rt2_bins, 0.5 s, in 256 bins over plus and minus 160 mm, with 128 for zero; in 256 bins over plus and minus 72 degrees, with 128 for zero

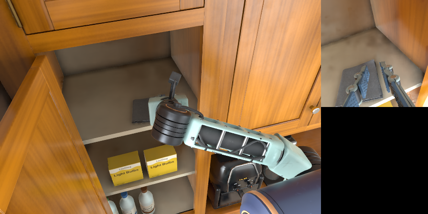R 390 272 1620, 87 -18 -46, -19 -98 1, 29. Camera -175 399 2070, 76 -14 -64, -24 -97 -7

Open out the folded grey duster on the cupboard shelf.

0 147 131 102 124 129 128 201
